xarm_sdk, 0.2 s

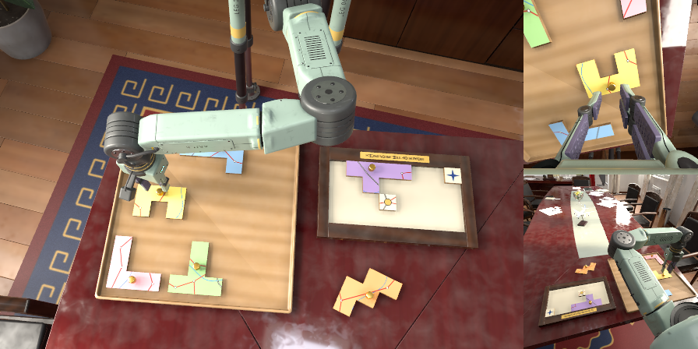R 614 -297 82, -1 1 -100, -30 -95 0, 30. Base. Camera 958 -45 1050, -36 -1 -93, -3 100 0
arm.set_servo_cartesian([613.6, -296.7, 82.2, -179.9, 0.6, -17.4])
arm.set_gripper_position(211)
base.move(0.0, 0.0, 0.0)

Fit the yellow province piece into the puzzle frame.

arm.set_servo_cartesian([615.3, -301.2, 68.3, -180.2, 0.1, -17.4])
arm.set_gripper_position(215)
base.move(-0.1, 0.0, 0.0)
